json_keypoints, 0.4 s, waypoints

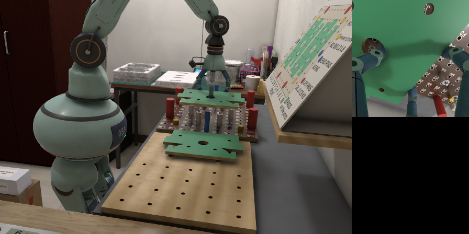R 420 147 1008, 0 0 -100, 0 100 0, 95, tips 0 -49 149, 48 33 146, -48 33 146. Base. Camera 500 -1054 1311, -17 93 -32, 98 19 3
{"arm": {"points": [419.8, 147.6, 1128.4, 419.9, 89.6, 1008.6, 420.3, 204.4, 1008.1], "thumb": [0.0, -49.4, 148.9], "index": [48.1, 32.7, 146.3], "middle": [-48.3, 33.2, 146.1]}, "base": [0.0, 0.0, 0.000]}

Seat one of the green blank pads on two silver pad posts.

{"arm": {"points": [419.0, 192.6, 1107.5, 419.2, 143.0, 987.5, 419.5, 242.0, 987.5], "thumb": [0.0, -15.4, 141.1], "index": [37.8, 9.1, 145.0], "middle": [-37.7, 9.7, 144.9]}, "base": [-0.1, 0.1, 0.000]}
